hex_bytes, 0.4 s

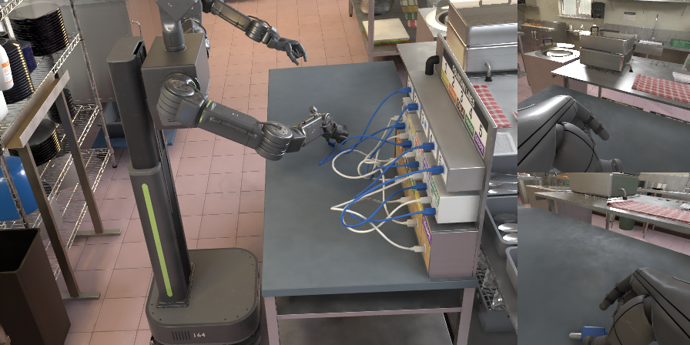R 176 1147 1918, -18 82 54, 96 4 26, 22, tips 13 15 104, 13 63 105, 5 37 62, -9 34 55, -18 33 50. L 77 936 2155, 44 71 -56, -78 -1 -62, 15, tips 13 -20 104, 13 -59 105, 5 -36 63, -8 -34 55, -18 -33 50. Base. Camera 1178, -5 55 83, 100 9 0

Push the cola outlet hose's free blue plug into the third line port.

78D80476795F976612CB87FF83D7FA7FB7CC7F9800800800800800800800800800800800800800800800D2E800800800800800800800800800800800800800800800800800800
